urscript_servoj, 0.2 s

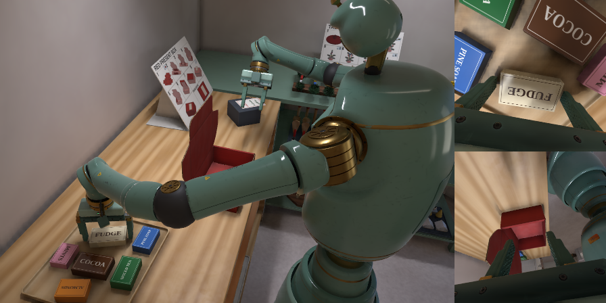R joints 67 45 -48 95 141 -116 -25, 478 -183 1001, -18 54 -82, -94 -33 -1, 55. L joints 75 50 -81 61 108 -90 -13, 555 440 824, 0 -1 -100, 76 64 0, 110. Torso joints 313. Base. Camera -74 860 1597, 43 -70 -56, -83 -55 5
servoj([1.1720, 0.7847, -0.8459, 1.6585, 2.4553, -2.0293, -0.4332]) # right
rq_move(127) # right
servoj([1.3111, 0.8790, -1.4126, 1.0620, 1.8900, -1.5640, -0.2286]) # left
rq_move(0) # left
set_torso([0.313])
set_base([0.000, 0.000, 0.0000])

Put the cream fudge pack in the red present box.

servoj([1.3068, 0.8736, -1.4123, 1.0554, 1.8868, -1.5588, -0.2318]) # left
rq_move(56) # left
